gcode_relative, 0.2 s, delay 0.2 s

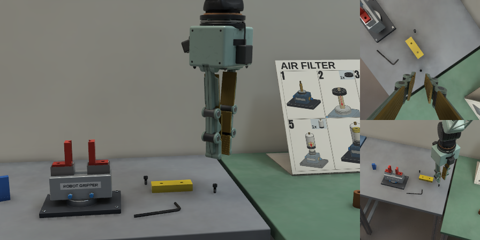R 384 -597 108, 1 1 -100, -70 -71 -2, 30. Camera 597 257 336, -15 -97 -20, -99 15 0

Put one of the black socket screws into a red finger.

G91 G1 X-0.5 Y-0.4 Z-10.7
